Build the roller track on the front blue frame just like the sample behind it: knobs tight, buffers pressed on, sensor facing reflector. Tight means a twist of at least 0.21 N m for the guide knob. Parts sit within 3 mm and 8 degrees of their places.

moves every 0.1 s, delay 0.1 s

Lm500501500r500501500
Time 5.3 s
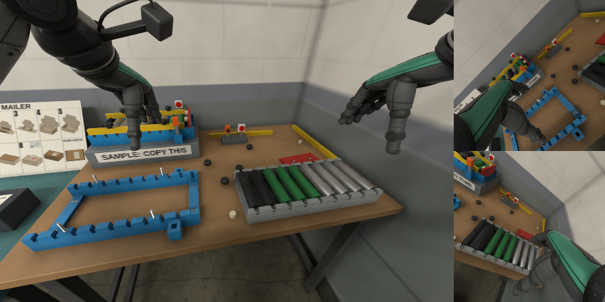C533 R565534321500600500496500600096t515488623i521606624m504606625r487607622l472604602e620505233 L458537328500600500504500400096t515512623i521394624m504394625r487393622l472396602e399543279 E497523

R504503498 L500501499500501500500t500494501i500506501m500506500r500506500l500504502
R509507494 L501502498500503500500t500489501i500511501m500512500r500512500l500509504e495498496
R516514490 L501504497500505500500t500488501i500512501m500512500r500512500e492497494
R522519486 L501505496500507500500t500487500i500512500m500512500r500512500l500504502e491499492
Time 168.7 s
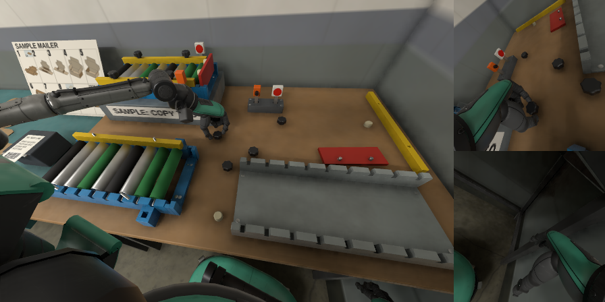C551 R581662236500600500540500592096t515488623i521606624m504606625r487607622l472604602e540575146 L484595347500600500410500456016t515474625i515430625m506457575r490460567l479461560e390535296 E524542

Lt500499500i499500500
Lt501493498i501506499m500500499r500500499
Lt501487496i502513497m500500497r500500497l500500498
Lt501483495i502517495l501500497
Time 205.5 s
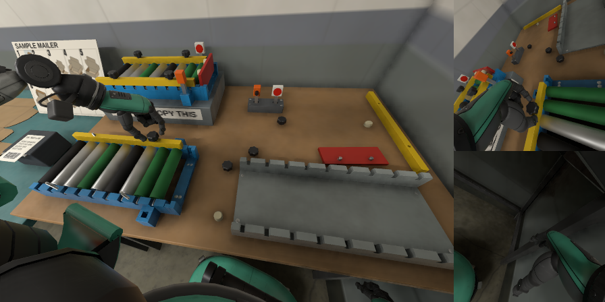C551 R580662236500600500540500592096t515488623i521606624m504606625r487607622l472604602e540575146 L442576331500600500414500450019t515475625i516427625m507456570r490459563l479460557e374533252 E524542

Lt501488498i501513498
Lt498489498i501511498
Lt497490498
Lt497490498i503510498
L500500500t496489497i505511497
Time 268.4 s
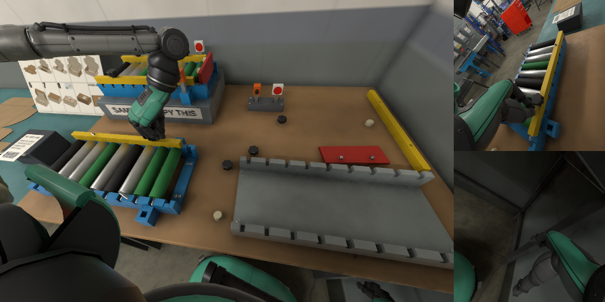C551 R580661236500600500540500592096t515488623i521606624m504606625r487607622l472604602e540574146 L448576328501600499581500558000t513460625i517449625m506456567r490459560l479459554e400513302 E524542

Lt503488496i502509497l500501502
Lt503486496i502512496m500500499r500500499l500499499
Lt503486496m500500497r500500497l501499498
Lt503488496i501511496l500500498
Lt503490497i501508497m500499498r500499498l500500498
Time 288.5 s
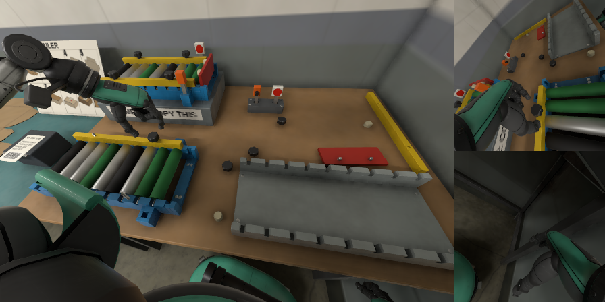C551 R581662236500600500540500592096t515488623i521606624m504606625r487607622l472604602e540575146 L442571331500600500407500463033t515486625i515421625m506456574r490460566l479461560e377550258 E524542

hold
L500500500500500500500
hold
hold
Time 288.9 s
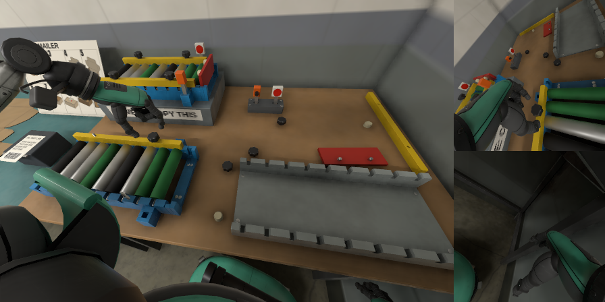C550 R581662236500600500540500592096t515488623i521606624m504606625r487607622l472604602e540575146 L442571331500600500410500457033t515486625i515421625m506456574r490460566l479461560e377552257 E524542

Li500499501
Lt500506501i502492501m499499511
Lt500515501i505484501m498487534
Lt500522499i507478499m499457547
Lt500520498i506485499m501443537
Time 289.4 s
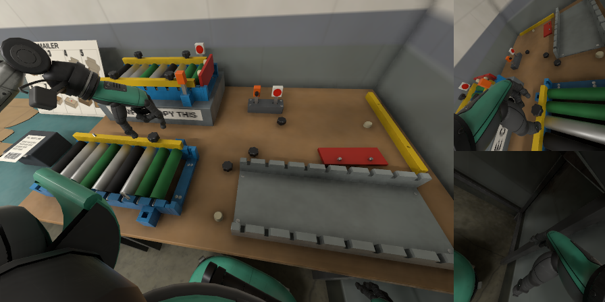C550 R581662236500600500540500592096t515488623i521606624m504606625r487607622l472604602e540575146 L442571331500600500410500457044t515493626i517412627m505455589r490460566l479461560e377552257 E524542

Li504490498m502453516
Lm501476502
Lm500491499
hold
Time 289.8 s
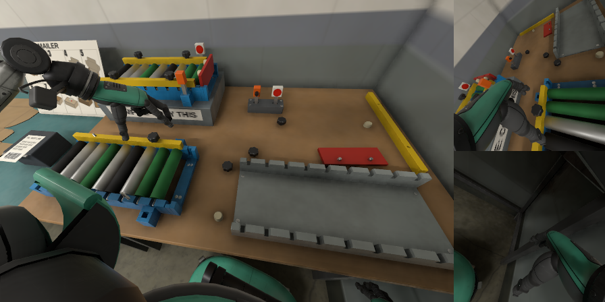C550 R581662236500600500540500592096t515488623i521606624m504606625r487607622l472604602e540575146 L442571331500600500410500457096t515512623i523395625m506397626r490460566l479461560e377552258 E524542

L500501500t500491502i500505501m500504500
L500504500t500485502i500511501m500511500
L500506500t500485501i501510500m500511500
L500506500t500490500i501506499m500511500
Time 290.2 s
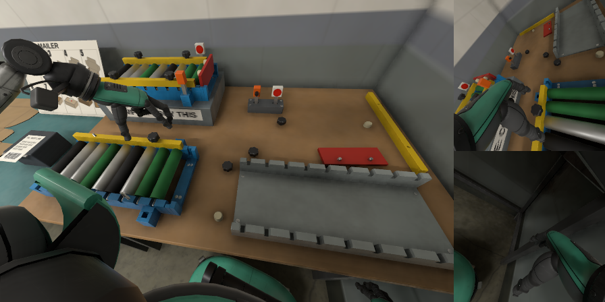C550 R581662236500600500540500592096t515488623i521606624m504606625r487607622l472604602e540575146 L442572331500600500410500457089t515504625i523402627m506399626r490460566l479461560e377552257 E524542

L500506500t500491499i500507499m500512500
L501506500t500489500i500511500m500512500
L501506500t500489500i500511500m500512500
L500506500t500496500i500510500m500505500
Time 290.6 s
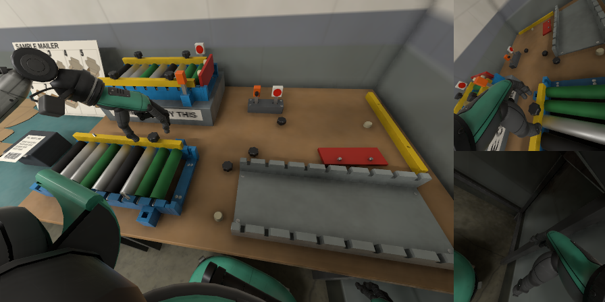C550 R581662236500600500540500592096t515488623i521606624m504606625r487607622l472604602e540575146 L442575331500600500410500457061t515490624i524414626m506415626r490460566l479461560e377552256 E524542

L500505500t500498500i500505500m500505500
L500503500t500502500i500501500m500501500
Lt501493499i500503499m500505499r500500499l500500499
Lt500499500i500501500m500502500r500500501l501500500
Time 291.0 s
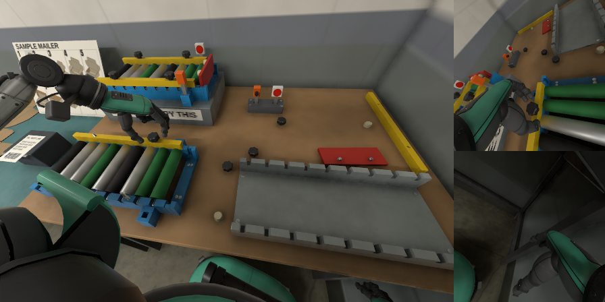C550 R581662236500600500540500592096t515488623i521606624m504606625r487607622l472604602e540575146 L442577331500600500410500457048t515485625i524422626m506422626r490460566l479461560e377552256 E524542

Lt500496500i500503500m500503500r500499500l501500500
Lt500501500i500500501m500499500r500500501l500500501
Li500499500
Lt500496500i500505500m500505500
Li500506499m500505500
Lt500495500i500506500m500505500
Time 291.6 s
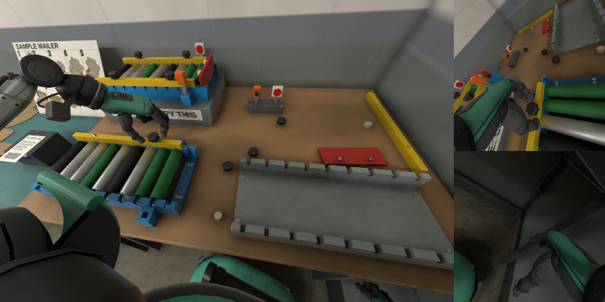C550 R581662236500600500540500592096t515488623i521606624m504606625r487607622l472604602e540575146 L442577331500600500410500457042t515482624i524425626m506425625r490460567l479461560e377552256 E524542

Lt500496500i500505500m500505500
Lt500496500i500505500m500505500
Lt500496500i500506500m500505500
Lt500496500i500505500m500505500
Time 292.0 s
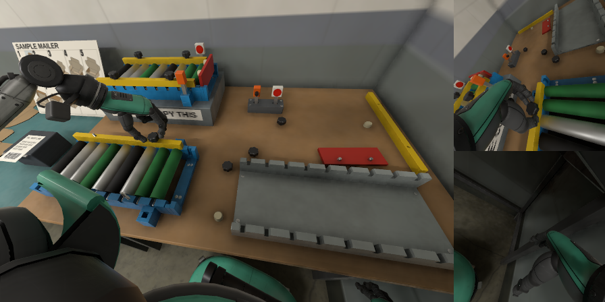C550 R581662236500600500540500592096t515488623i521606624m504606625r487607622l472604602e540575146 L442577331500600500410500457029t515476624i524433625m506432625r490460567l479461560e377552256 E524542

Lt500496500i500500499m500502500
Lt500495499i499504499m500502499r500500499l500500499
Lt501483495i498510497m500508496r500500497l500500498
Lt502472490i498516495m500514494l501500497
Lt503469488i498518494m500515493r500500497
Li498518494m499516494r500500497l501499497
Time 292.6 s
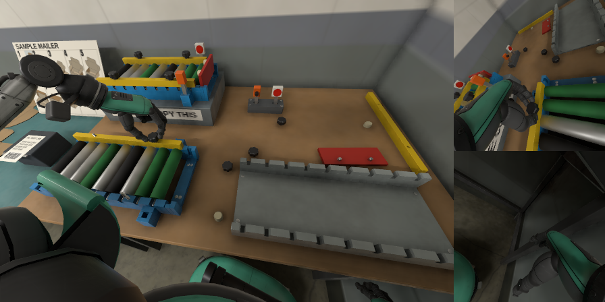C550 R581662236500600500540500592096t515488623i521606624m504606625r487607622l472604602e540575146 L442577331500600500410500457022t516472624i524435625m506435625r490460564l479461558e377552256 E524542

L500499499500502500500i497518494r500500497
L500499499500504500500r500500497l500500498
L500499500500506500500r500500497l500500498
L500499500500507500500
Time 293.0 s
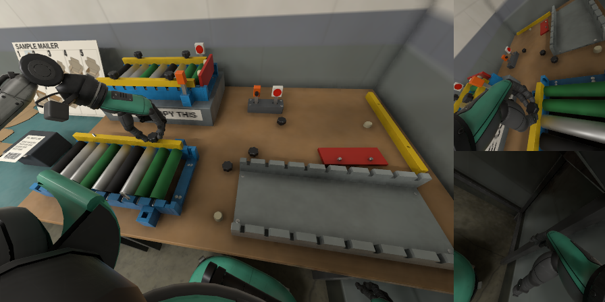C550 R581662236500600500540500592096t515488623i521606624m504606625r487607622l472604602e540575146 L442577331500600500408500461021t516472624i524435625m505436625r490460560l479460555e377552256 E524542

L500499500500507500500r500499497l500499498
L500500499500507500500
L500499499500507500500t500469488m501514494l500499498
L500499499500507500500e501501506
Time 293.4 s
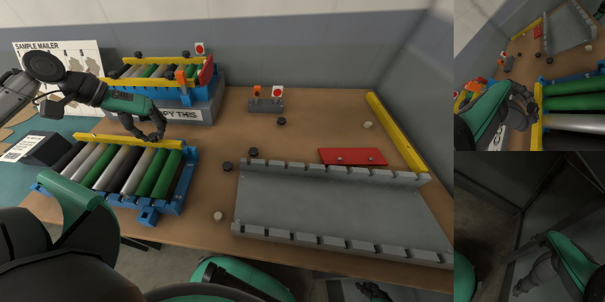C550 R581662236500600500540500592096t515488623i521606624m504606625r487607622l472604602e540575146 L442577331500600500405500470021t518471624i524435625m505437625r490459557l479459552e377551258 E524542

L500499499500508500500r499499499l500499499
L501499498500508500500
L501499498500507500500t497470488r500499499
hold
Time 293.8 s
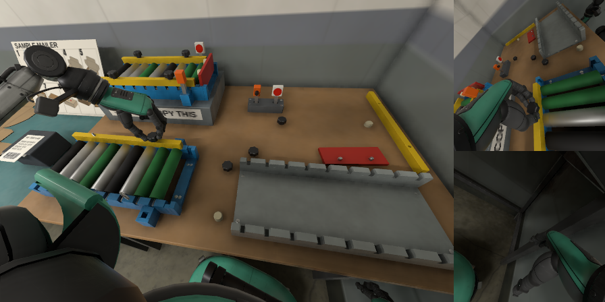C551 R581662236500600500540500592096t515488623i521606624m504606625r487607622l472604602e540575146 L442577331500600501402500480021t520471624i524435626m505437625r490458556l478458551e377550260 E524542

L501499498499503500500t495470488m500513494r500498499
L500499498499504500500
L500499498500504500500
L500499498500503500500t494470488
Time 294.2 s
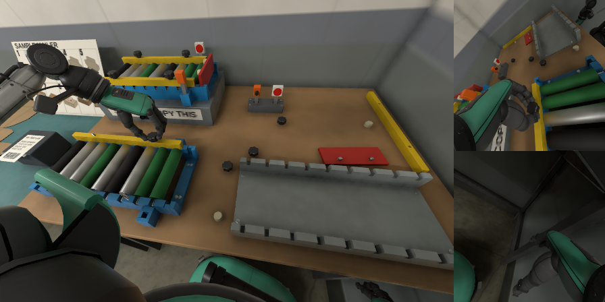C551 R581662236500600500540500592096t515488623i521606624m504606625r487607622l472604602e540575146 L442577331500600500401500485021t520471624i524435626m505437625r490457556l478458551e377549261 E524542

L500499498500502500500
hold
Lt493470488
hold
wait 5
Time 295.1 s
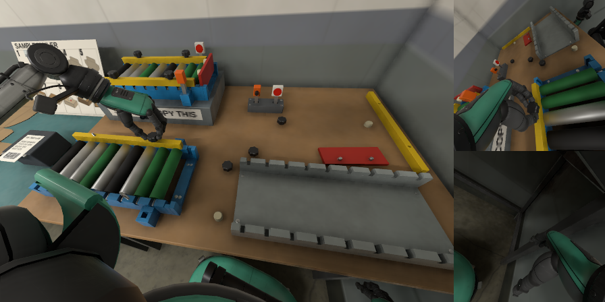C551 R581662236500600500540500592096t515488623i521606624m504606625r487607622l472604602e540575146 L442577331500600500401500486020t517471624i524434626m505437625r490457556l478458551e377549262 E524542

hold
L500499499500500500500t494470488
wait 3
L500500500500500500500
hold
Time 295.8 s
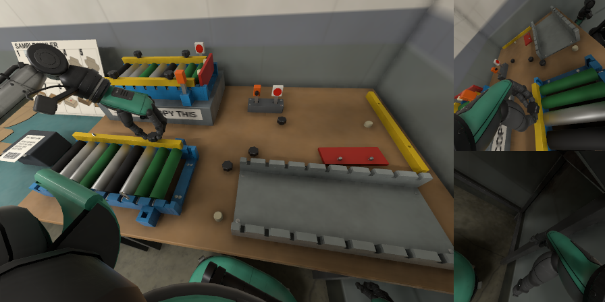C551 R581662236500600500540500592096t515488623i521606624m504606625r487607622l472604602e540575146 L442577331500600500401500485020t516471624i524434626m505437625r490457556l478458551e377549261 E524542

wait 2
Lt498476491i498515495m501510495
Lt498491498i499506499m501504499
Lt500501500i500499500m500499500
L500499499i500499500
Lt499501500i500499500m499498500
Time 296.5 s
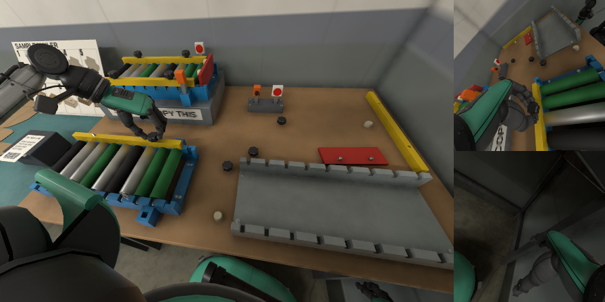C551 R580662236500600500540500592096t515488623i521606624m504606625r487607622l472604602e540575146 L442577332500600500401500485024t516473625i524433626m505436625r490457556l478458551e377549262 E524542

Lt499502500i500498500m500498500
Lt499505500i500496500m500495500r500501501l500500501
Lt500510499i499491499m501488499r500502504l501502503
L500500500t500509500m501489500r500501503l501503504
Lm501493500r500502506l501502505
